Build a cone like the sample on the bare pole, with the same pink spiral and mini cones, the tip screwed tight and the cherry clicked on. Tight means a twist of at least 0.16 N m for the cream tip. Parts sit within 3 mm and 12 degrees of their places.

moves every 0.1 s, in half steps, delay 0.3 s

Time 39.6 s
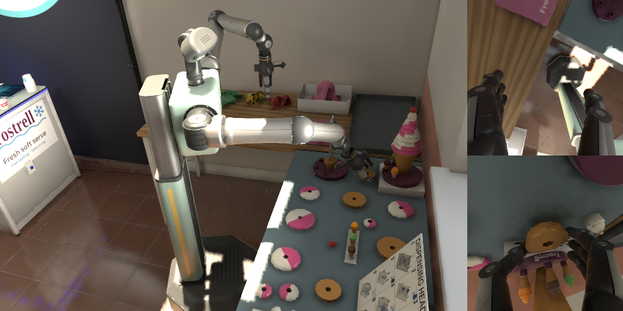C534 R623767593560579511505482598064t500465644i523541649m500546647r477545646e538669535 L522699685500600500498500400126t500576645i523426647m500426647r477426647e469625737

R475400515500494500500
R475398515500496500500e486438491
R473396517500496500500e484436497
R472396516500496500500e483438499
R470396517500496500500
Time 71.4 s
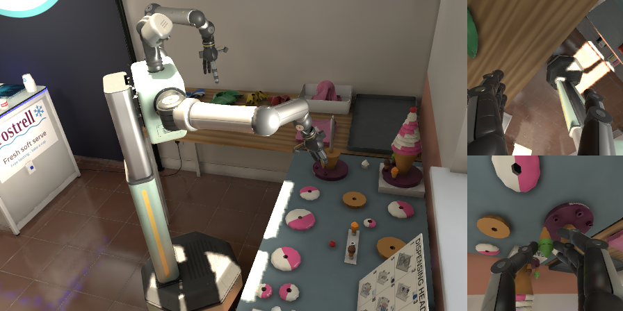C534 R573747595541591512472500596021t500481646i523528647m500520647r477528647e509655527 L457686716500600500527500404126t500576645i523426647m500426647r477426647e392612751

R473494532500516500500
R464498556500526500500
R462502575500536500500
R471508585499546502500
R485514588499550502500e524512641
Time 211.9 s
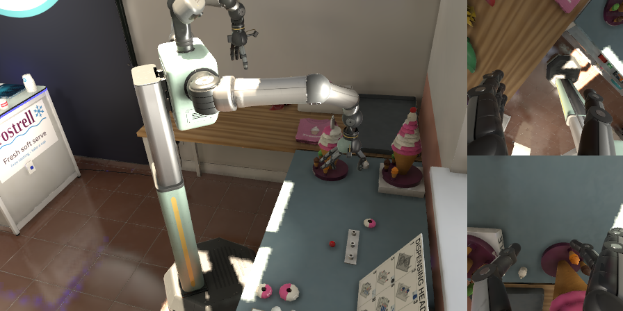C534 R594748575498600500402498520082t500449645i523600632m500549646r477602629e550634533 L496665697500600499524499403126t500576645i523426647m500426647r477426647e430591733

B502502439
B502502432
B502502427
B502502424
B502502423
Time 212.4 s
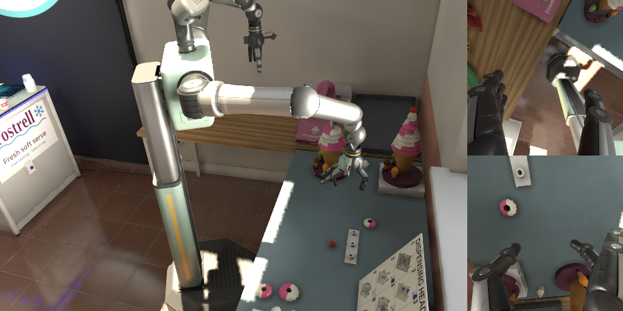C534 R585748540498600501409498542082t500449645i523600632m500549646r477602629e532634508 L518665681500600499501499400126t500576645i523426647m500426647r477426647e463590731

B502502421
B502502422
B502502423
B502502427
B502502430
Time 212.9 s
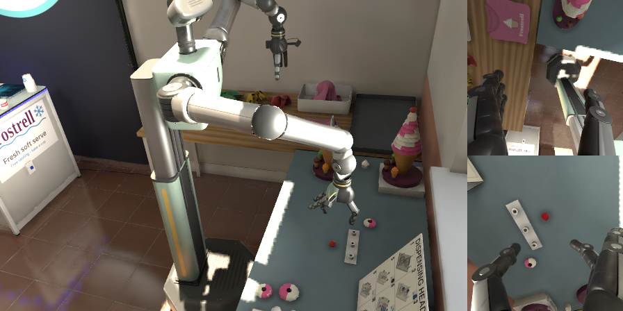C534 R562748498498600501426498567082t500449645i523600632m500549646r477602629e501634484 L539665653500600500472500404126t500576645i523426647m500426647r477426647e502590717

B502502436
B502502444
B501502451
B501501459
B501501468
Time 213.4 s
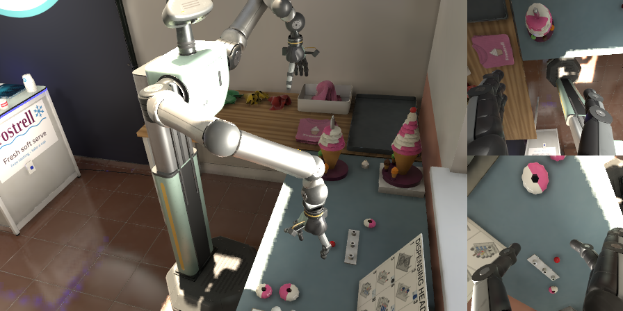C534 R533748469499600502445498584082t500449645i523600632m500549646r477602629e471634471 L551665625500600500448500415126t500576645i523426647m500426647r477426647e531590697

B501501478
B500500487
hold
hold
R496498502
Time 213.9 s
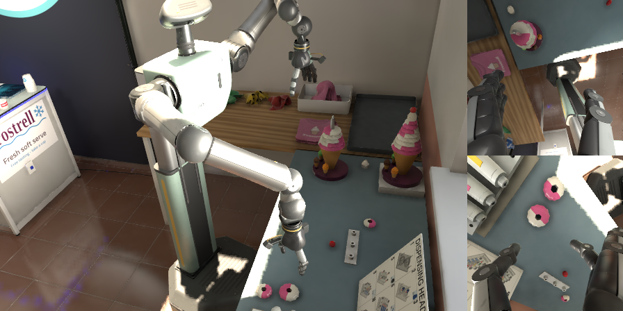C534 R519748460499600502454498589082t500449645i523600632m500549646r477602629e458634468 L553665612500600500439500421126t500576645i523426647m500426647r477426647e541590686

hold
hold
hold
R497512495e504520501
R495530488500498500500e503538503
R491546482500496500500
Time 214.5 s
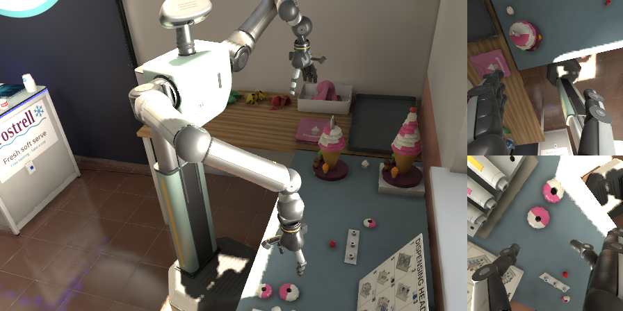C534 R519748460499600502455498589082t500449645i523600632m500549646r477602629e457634468 L553665612500600500439500421126t500576645i523426647m500426647r477426647e541590686

R491552480
R492544481501498498500
R495530488
R497514495498498499500
hold
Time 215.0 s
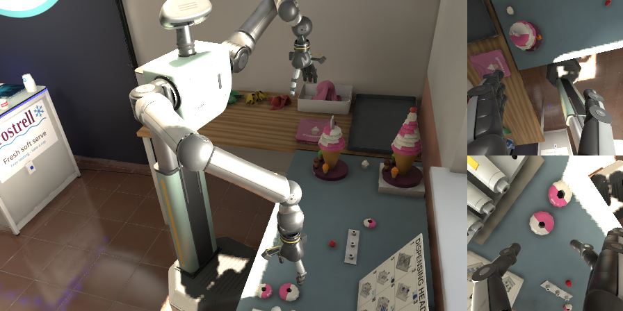C534 R518758455498600502453497588082t500449645i523600632m500550646r477602629e458644469 L553665612500600500439500421126t500576645i523426647m500426647r477426647e541591686

hold
hold
hold
R496512499t500501500i500503497m500498500
R494526498t500506500i500502498m500490500r500498502
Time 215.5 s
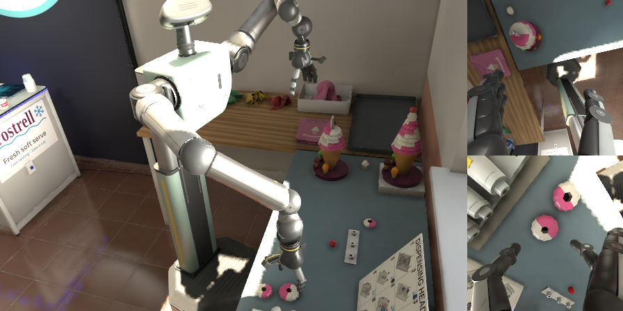C534 R517761454499600502452498587082t500449645i523600632m500550646r477602629e459645469 L553665612500600500439500421126t500576645i523426647m500426647r477426647e541591686

R493540499t500501500i500503497m500498500r500501500
R493550499t500504500i500503497m500494500r500500501
R493554502t500499500i500504496m500503500r500501500e508552519
R494550501
R494538501t500499500i500504496
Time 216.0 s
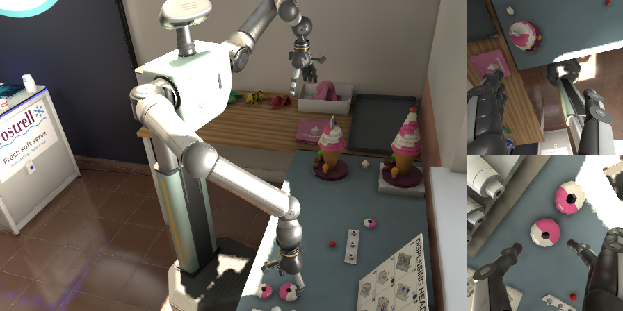C534 R516770454499600502452497588075t500452645i523599632m500544646r477603629e460651471 L553665612500600500439500421126t500576645i523426647m500426647r477426647e541591686

R496524502
R499512502
hold
R496508502i500504496
hold
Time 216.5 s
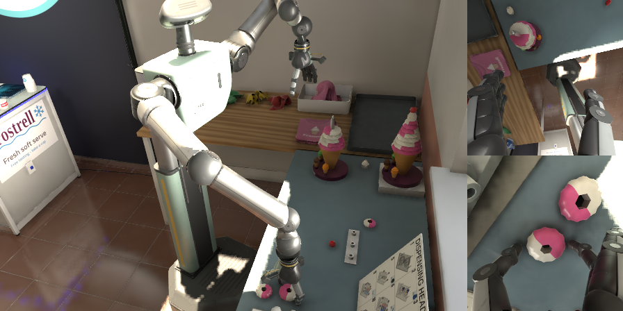C534 R516778454499600501452499588077t500452645i523599633m500547646r477602629e461658474 L553665613500600500439500421126t500576645i523426647m500426647r477426647e541590686

Rt500502500m500498500
Rt500505500m500494500
R496506502504500501500t500508500m500490500
Rt500511500m500487500
Rt500503500i500504496m500498500
